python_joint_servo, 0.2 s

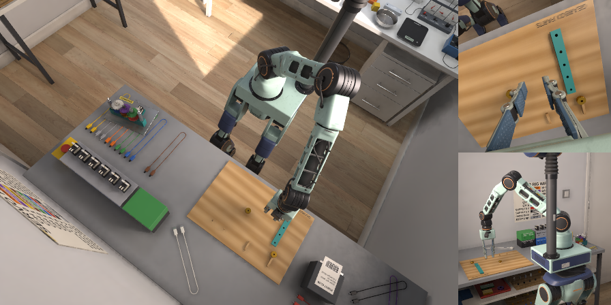R joints -56 45 -25 98 25 43 24, 441 314 96, 0 -1 -100, 10 100 -1, 36. Torso joints 405. Base. Camera 781 187 1173, -39 -14 -91, -56 82 11
arm.servo_j([-0.972, 0.789, -0.430, 1.703, 0.437, 0.754, 0.425])
arm.gripper.move(0.036)
torso.move(0.405)
base.move(0.000, 0.000, 0.000)

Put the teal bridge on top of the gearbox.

arm.servo_j([-1.012, 0.875, -0.416, 1.574, 0.452, 0.791, 0.450])
torso.move(0.406)
